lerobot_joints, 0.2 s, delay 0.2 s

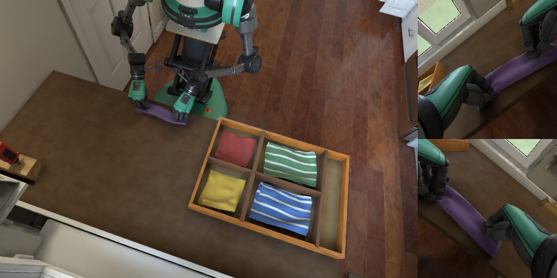R joints 23 30 -33 119 17 -71 36, 489 -79 749, 3 15 -99, 98 18 6, 0, tips 14 45 125, 23 50 126, 4 47 126, -13 47 122, -28 48 110. L joints 16 25 -29 121 11 -69 31, 484 78 748, 8 -16 -98, -98 17 -11, 0, tips 15 -35 125, 22 -49 125, 4 -51 124, -12 -49 121, -27 -49 110. Torso joints 189. Base. Camera 1098 355 1764, -47 -8 -88, -30 95 7
{"right_j1.pos": 22.8, "right_j2.pos": 29.7, "right_j3.pos": -33.3, "right_j4.pos": 118.8, "right_j5.pos": 16.9, "right_j6.pos": -70.8, "right_j7.pos": 36.4, "right_grip.pos": 0, "right_thumb_x.pos": 14.3, "right_thumb_y.pos": 44.5, "right_thumb_z.pos": 124.9, "right_index_x.pos": 22.9, "right_index_y.pos": 49.8, "right_index_z.pos": 125.6, "right_middle_x.pos": 3.6, "right_middle_y.pos": 47.1, "right_middle_z.pos": 125.6, "right_ring_x.pos": -12.8, "right_ring_y.pos": 47.2, "right_ring_z.pos": 121.8, "right_little_x.pos": -27.5, "right_little_y.pos": 48.5, "right_little_z.pos": 109.5, "left_j1.pos": 16.1, "left_j2.pos": 24.6, "left_j3.pos": -28.6, "left_j4.pos": 120.8, "left_j5.pos": 11.2, "left_j6.pos": -69.3, "left_j7.pos": 31.4, "left_grip.pos": 0, "left_thumb_x.pos": 15.3, "left_thumb_y.pos": -35.2, "left_thumb_z.pos": 124.9, "left_index_x.pos": 21.9, "left_index_y.pos": -48.6, "left_index_z.pos": 125.0, "left_middle_x.pos": 3.6, "left_middle_y.pos": -50.9, "left_middle_z.pos": 124.3, "left_ring_x.pos": -12.4, "left_ring_y.pos": -48.7, "left_ring_z.pos": 121.4, "left_little_x.pos": -27.3, "left_little_y.pos": -49.2, "left_little_z.pos": 109.6, "t1.pos": 188.8, "forward.pos": 0.0, "left.pos": 0.0, "turn_left.pos": 0.0}

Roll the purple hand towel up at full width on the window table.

{"right_j1.pos": 20.0, "right_j2.pos": 31.0, "right_j3.pos": -33.3, "right_j4.pos": 122.3, "right_j5.pos": 15.6, "right_j6.pos": -71.5, "right_j7.pos": 37.7, "right_grip.pos": 0, "right_thumb_x.pos": 16.6, "right_thumb_y.pos": 63.1, "right_thumb_z.pos": 117.7, "right_index_x.pos": 19.8, "right_index_y.pos": 37.8, "right_index_z.pos": 120.5, "right_middle_x.pos": 4.8, "right_middle_y.pos": 42.0, "right_middle_z.pos": 122.9, "right_ring_x.pos": -12.8, "right_ring_y.pos": 47.2, "right_ring_z.pos": 121.8, "right_little_x.pos": -27.4, "right_little_y.pos": 48.4, "right_little_z.pos": 109.5, "left_j1.pos": 13.0, "left_j2.pos": 25.8, "left_j3.pos": -28.6, "left_j4.pos": 123.9, "left_j5.pos": 10.0, "left_j6.pos": -69.5, "left_j7.pos": 32.4, "left_grip.pos": 0, "left_thumb_x.pos": 16.8, "left_thumb_y.pos": -56.2, "left_thumb_z.pos": 117.5, "left_index_x.pos": 20.1, "left_index_y.pos": -38.8, "left_index_z.pos": 120.9, "left_middle_x.pos": 3.9, "left_middle_y.pos": -48.0, "left_middle_z.pos": 123.2, "left_ring_x.pos": -12.8, "left_ring_y.pos": -48.1, "left_ring_z.pos": 121.1, "left_little_x.pos": -27.2, "left_little_y.pos": -49.1, "left_little_z.pos": 109.6, "t1.pos": 188.5, "forward.pos": 0.0, "left.pos": 0.0, "turn_left.pos": 0.0}
